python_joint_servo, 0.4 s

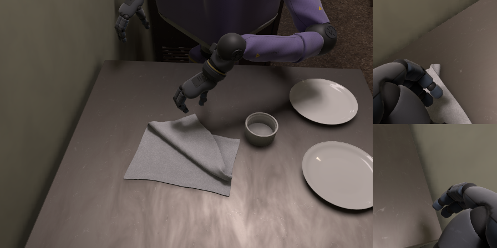R joints 45 0 -59 113 5 -114 61, 411 30 1019, 0 2 -100, 100 1 0, 83, tips 17 -11 104, 26 92 107, 7 92 107. L joints 10 55 -5 112 57 -68 3, 454 382 967, -1 -1 -100, -95 32 1, 36, tips 17 -14 106, 26 -66 106, 7 -66 106. Torso joints 411. Camera 853 860 1596, -40 -52 -75, -77 64 -3
right.servo_j([0.781, 0.002, -1.031, 1.970, 0.085, -1.989, 1.066])
right.gripper.move(0.083)
right.move_thumb(0.017, -0.011, 0.104)
right.move_index(0.026, 0.092, 0.107)
right.move_middle(0.007, 0.092, 0.107)
left.servo_j([0.181, 0.964, -0.094, 1.953, 0.989, -1.185, 0.060])
left.gripper.move(0.036)
left.move_thumb(0.017, -0.014, 0.106)
left.move_index(0.026, -0.066, 0.106)
left.move_middle(0.007, -0.066, 0.106)
torso.move(0.411)

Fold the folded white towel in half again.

left.servo_j([0.160, 0.897, -0.148, 1.868, 0.920, -1.088, 0.015])
left.move_thumb(0.017, -0.015, 0.106)
